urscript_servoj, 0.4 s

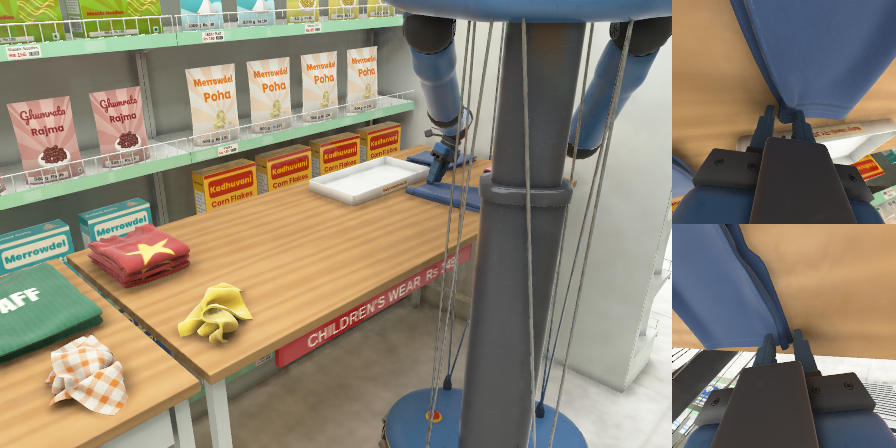R joints -10 30 62 13 -105 -43, 547 -86 829, -25 18 -95, 78 -54 -31, 28. L joints -9 43 38 -19 -92 -116, 626 199 829, -13 34 -93, -78 54 31, 28. Torso joints 700. Base. Camera -1235 152 1454, 90 19 -40, 20 -98 -1
servoj([-0.1698, 0.5206, 1.0853, 0.2276, -1.8261, -0.7590]) # right
rq_move(180) # right
servoj([-0.1600, 0.7484, 0.6675, -0.3231, -1.6083, -2.0281]) # left
rq_move(179) # left
set_torso([0.700])
set_base([0.000, 0.000, 0.0000])

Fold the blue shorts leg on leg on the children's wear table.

servoj([-0.1588, 0.5344, 1.0817, 0.1978, -1.8090, -0.7747]) # right
servoj([-0.1687, 0.7709, 0.6426, -0.3119, -1.5681, -2.0078]) # left
set_base([0.000, 0.000, -0.0001])
